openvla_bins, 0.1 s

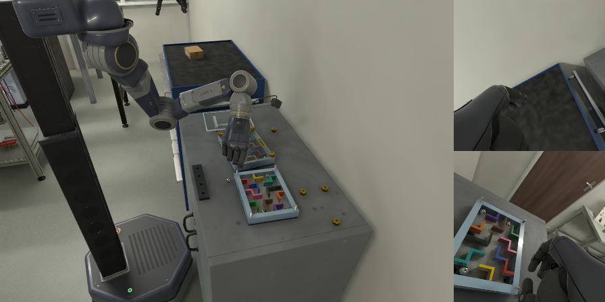R 41 37 886, -4 80 60, -13 59 -79, 3, tips 18 34 107, 18 60 108, 7 44 74, -10 40 66, -21 39 59. L -233 -586 1217, 0 80 60, -90 26 -36, 96, tips 15 12 123, 21 -106 124, 4 -106 125, -13 -107 122, -28 -104 102. Base. Camera 643, 0 -80 -60

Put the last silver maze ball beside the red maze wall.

123 127 129 128 121 121 7 128 128 128 128 128 128 128 128 128 128 128 128 128 128 128 128 128 128 128 128 128 255 128 128 128 128 128 128 128 128 128 128 128 128 128 128 128 128 128 128
